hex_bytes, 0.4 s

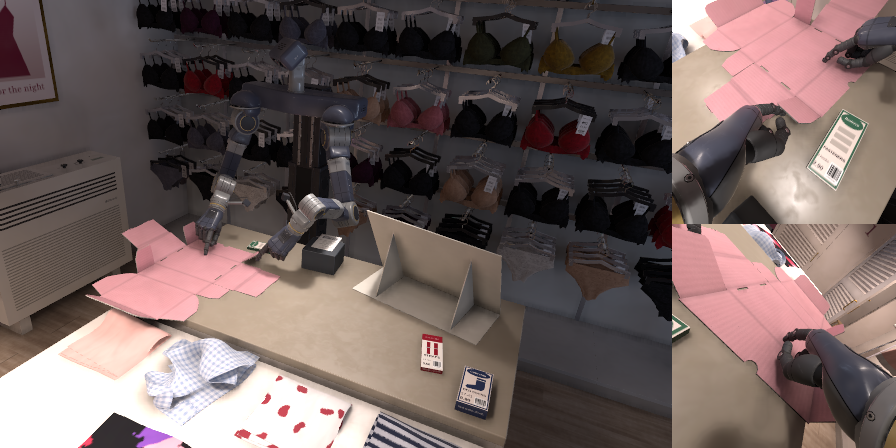R -400 821 1529, -10 98 -16, -20 -18 -96, 0, tips 33 78 94, 29 110 121, 5 41 64, -9 37 59, -22 37 55. L -150 784 1445, -10 84 53, 74 -29 61, 0, tips 32 -78 95, 33 -113 120, 5 -40 64, -10 -37 59, -22 -38 55. Base. Camera 820, 3 41 91, 100 -7 0

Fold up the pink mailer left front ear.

800800800800800800FFF8008008008047F27FD8008008008008008008008008009377CA7EA8077AC7EBFFF8008008007E1822811800800800800800800800800800800800800
